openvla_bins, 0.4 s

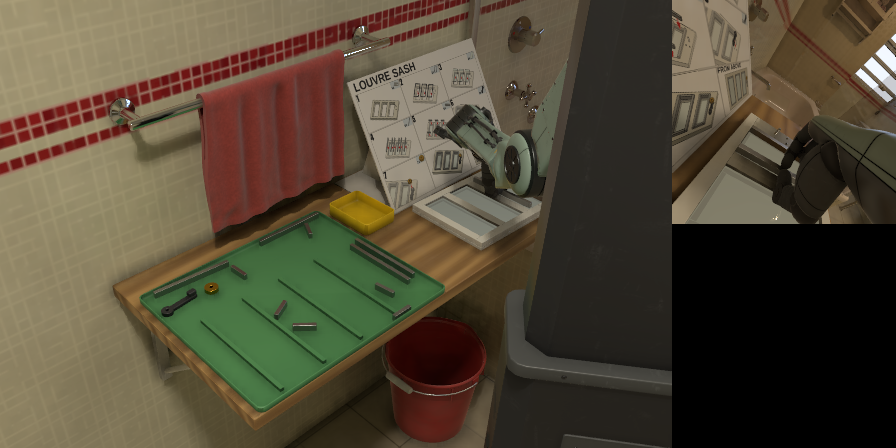R 374 -69 1574, 11 79 61, 82 -42 39, 0, tips 22 45 128, 25 67 130, 8 54 76, -13 52 67. Base. Camera 832, 0 -84 -55

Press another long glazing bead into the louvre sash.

126 131 127 133 126 131 0 128 128 128 128 128 128 128 128 128 128 128 128 128 128 128
